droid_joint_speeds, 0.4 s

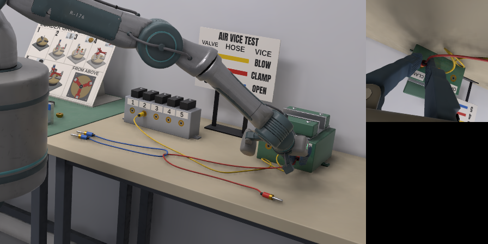R joints 41 99 30 -98 -38 59, 780 -442 46, 82 10 -56, -21 97 -14, 12. Torso joints 415. Camera -695 -1136 607, 76 58 -29, 62 -78 9

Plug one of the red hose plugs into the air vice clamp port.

[-0.05, 0.35, -0.77, -0.51, -0.05, 0.68, 1.00, 0.000]
